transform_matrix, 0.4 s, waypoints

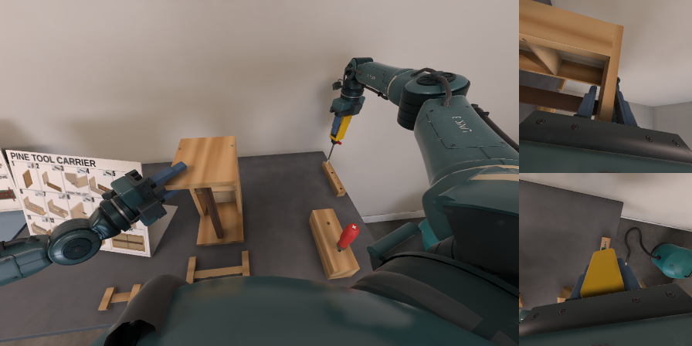R 531 -585 212, -1 0 -100, 7 -100 0, 42. L 451 -6 291, 41 -91 0, 0 0 100, 32. Base. Head -26 45. Camera 103 -36 592, 64 -31 -70, -44 -90 0
right matrix: 0.998 0.068 -0.008 0.531 0.068 -0.998 -0.001 -0.585 -0.008 0.000 -1.000 0.212; gripper: 0.042
left matrix: 0.910 0.002 0.414 0.451 0.414 0.000 -0.910 -0.006 -0.002 1.000 0.000 0.291; gripper: 0.032
base: 0.000 0.000 0.000
head: -0.450 0.781

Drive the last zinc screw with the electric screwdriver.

right matrix: 0.998 0.068 -0.008 0.531 0.068 -0.998 -0.001 -0.585 -0.008 0.001 -1.000 0.214; gripper: 0.032
left matrix: 0.910 0.002 0.414 0.451 0.414 0.001 -0.910 -0.006 -0.002 1.000 0.000 0.291
head: -0.449 0.781
